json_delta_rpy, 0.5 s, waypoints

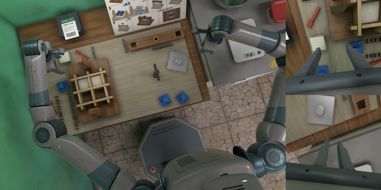R 595 -240 141, 0 -1 -100, 84 -54 0, 24. L 736 479 112, -1 -1 -100, -100 5 1, 75. Base. Camera 358 155 1199, 9 -3 -100, -30 -95 0

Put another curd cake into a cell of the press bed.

{"right": {"position": {"x": -0.5, "y": -0.9, "z": -0.2}, "rotation": {"roll": 0.1, "pitch": 0.0, "yaw": 0.0}}, "left": {"position": {"x": 58.7, "y": -10.6, "z": -29.1}, "rotation": {"roll": 0.9, "pitch": -0.7, "yaw": -0.1}, "grip": 0.62}, "base": {"forward": 0.0, "left": -0.1, "turn_left": 0.0}}
